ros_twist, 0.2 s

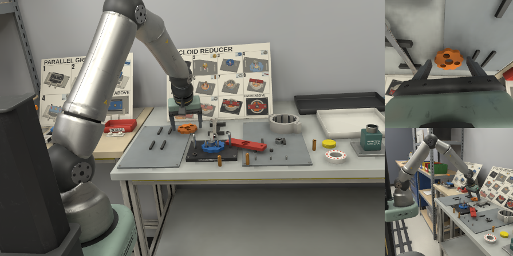R 592 -170 21, 35 6 -93, -18 98 0, 87. Base. Camera -603 -403 518, 91 16 -39, 14 -99 -10

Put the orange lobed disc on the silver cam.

twist: {linear: {x: -0.002, y: 0.001, z: -0.021}, angular: {x: 0.00, y: 0.00, z: 0.00}}
gripper: {position: 0.087}
cmd_vel: {linear: {x: 0.000, y: 0.000}, angular: {z: 0.00}}
